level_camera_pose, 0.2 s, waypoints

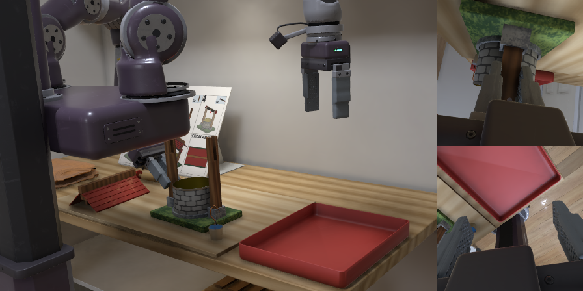R 189 165 1007, 0 100 0, 33 0 -94, 94. L -146 373 1307, 53 67 -52, 70 1 72, 21. Base. Camera 460, -1 22 98, 100 7 0
R547541502500600500533500406094 L463593577553567448570501572021 B500500500

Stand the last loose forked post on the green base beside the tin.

L463593577552567448570500571039
